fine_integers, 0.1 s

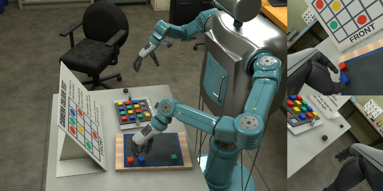R 353 -323 78, -11 0 -99, 99 0 -11, 96, tips 15 -12 123, 21 106 124, 4 106 125. L 561 256 73, 0 0 -100, -98 -19 0, 16, tips 15 -25 124, 15 -68 126, 6 -44 74. Base. Camera 837 1112 1024, -25 -76 -60, -95 30 2
35301,-32266,7759,-21635,-21656,1163,9600,1501,-1203,12307,2122,10565,12425,403,10634,12532,56124,25576,7330,-24204,20015,47,1567,1482,-2534,12435,1510,-6832,12581,624,-4371,7423,0,0,0

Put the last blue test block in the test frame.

35274,-32253,7743,-21634,-21656,1162,9600,1500,-1198,12309,2123,10560,12426,403,10630,12534,56408,25712,5700,-24179,20079,10,1605,1497,-2493,12432,1482,-6784,12570,608,-4301,7380,0,19,-1
